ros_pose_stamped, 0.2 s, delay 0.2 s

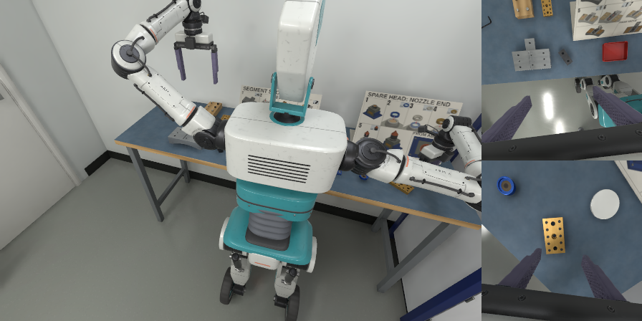R 316 -573 81, 0 0 -100, 60 -80 1, 84. L 303 377 412, 0 0 -100, 0 -100 0, 128. Base. Camera -531 -22 779, 72 20 -67, 26 -97 0
right_pose: {position: {x: 0.3165, y: -0.5731, z: 0.0811}, orientation: {x: 0.948, y: 0.319, z: 0.001, w: 0.003}}
right_gripper: {position: 0.0838}
left_pose: {position: {x: 0.3033, y: 0.3769, z: 0.4121}, orientation: {x: -1.000, y: 0.000, z: 0.000, w: 0.000}}
left_gripper: {position: 0.1280}
base: {forward: 0.0000, left: 0.0000, turn_left: 0.000}

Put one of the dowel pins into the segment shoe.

right_pose: {position: {x: 0.3196, y: -0.5638, z: 0.0730}, orientation: {x: 0.938, y: 0.348, z: -0.002, w: 0.000}}
right_gripper: {position: 0.0678}
left_pose: {position: {x: 0.3033, y: 0.3769, z: 0.4120}, orientation: {x: -1.000, y: 0.000, z: 0.000, w: 0.000}}
